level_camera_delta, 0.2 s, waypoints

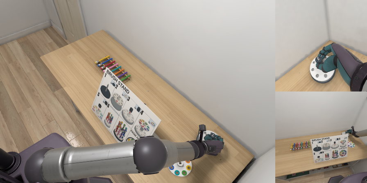R 383 915 424, 26 66 71, 94 -1 -33, 21, tips 16 27 125, 24 63 125, 6 62 125, -10 43 56, -22 42 51. Base. Camera 1836, 0 79 62, 100 0 0

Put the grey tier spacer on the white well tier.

R500518500500500500485t501519495i499492498m499490495r500499500l501500500 B501500500
